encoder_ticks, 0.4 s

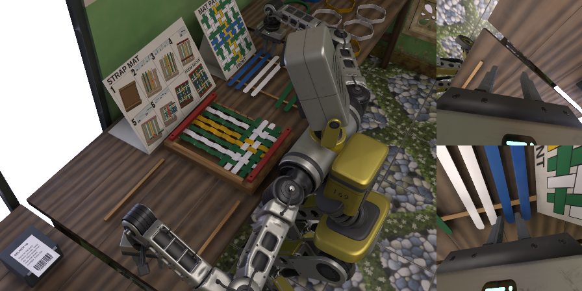R joints 91 58 -85 56 -93 95 -93, 508 -496 31, 0 0 -100, 100 2 0, 25. L joints 110 105 -85 104 91 -115 -62, 257 537 106, 0 -1 -100, 88 48 0, 50. Torso joints 236. Base. Camera -202 878 1206, 38 -53 -76, -82 -58 0
3082,2713,1082,2689,994,3133,984,25,3303,3238,1082,3230,3087,736,1346,50,236,0,0,2048

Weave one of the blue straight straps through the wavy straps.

3078,2715,1082,2693,995,3129,989,25,3303,3238,1082,3230,3087,736,1346,50,236,0,0,2048
